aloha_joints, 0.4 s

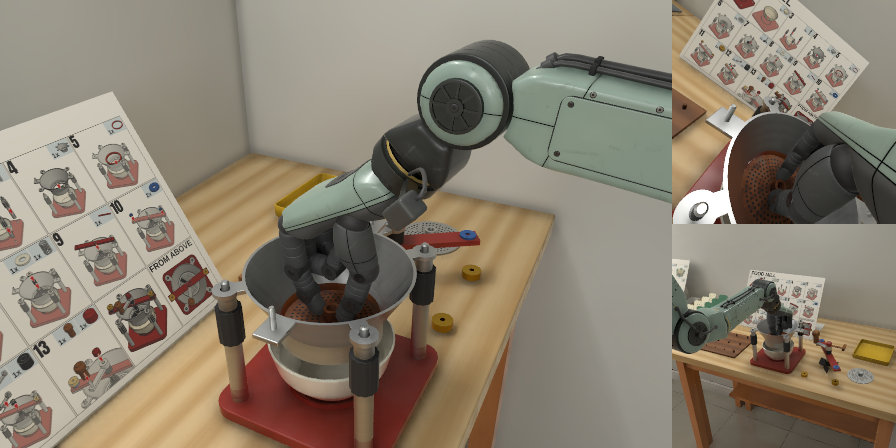R joints -4 16 79 2 -58 -3, 686 71 114, 0 0 -100, 99 12 0, 4, tips 19 39 149, 21 71 150, 8 52 87, -14 48 77. Torso joints 840. Base. Camera 387 444 482, 53 -68 -50, -80 -61 -2
[-0.076, 0.272, 1.383, 0.031, -1.012, -0.049, 0.03, 0.019, 0.039, 0.149, 0.021, 0.071, 0.150, 0.008, 0.052, 0.087, -0.014, 0.048, 0.077, 0.840, 0.000, 0.000, 0.000]

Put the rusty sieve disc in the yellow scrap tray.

[-0.076, 0.271, 1.399, 0.032, -1.029, -0.051, 0.00, 0.020, 0.047, 0.146, 0.023, 0.063, 0.148, 0.008, 0.052, 0.081, -0.014, 0.049, 0.072, 0.840, 0.000, 0.000, 0.000]
